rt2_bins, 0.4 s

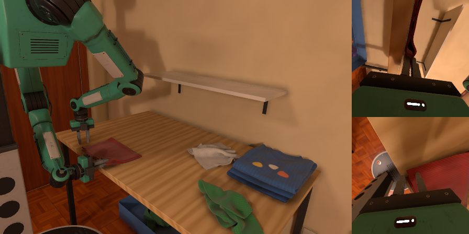R 280 162 45, 1 -1 -100, 97 -23 1, 30. L 269 -74 22, 100 -1 -4, 4 7 100, 5. Base. Camera -230 -973 584, 70 64 -32, 69 -72 4

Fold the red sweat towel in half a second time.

0 127 127 127 128 128 188 185 128 128 128 128 128 128 247 128 128 128
